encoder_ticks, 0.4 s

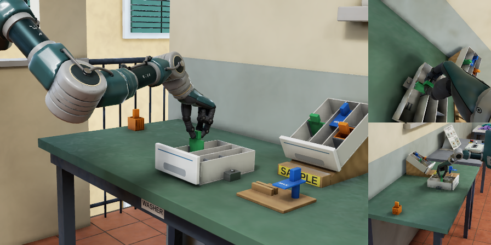R joints 38 39 -51 101 36 -59 25, 577 -86 100, 6 4 -100, 91 41 7, 7, tips 15 35 124, 24 57 125, 6 57 125, -10 43 56, -22 42 51. Torso joints 810. Base. Camera 196 -1327 395, 26 94 -20, 96 -26 2
2481,2488,1467,3196,2460,1379,2337,7,15,35,124,24,57,125,6,57,125,-10,43,56,-22,42,51,810,0,0,2048

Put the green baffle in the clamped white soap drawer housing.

2467,2482,1455,3169,2444,1413,2337,0,16,51,118,22,48,122,5,49,121,-10,43,56,-21,41,51,810,0,0,2048
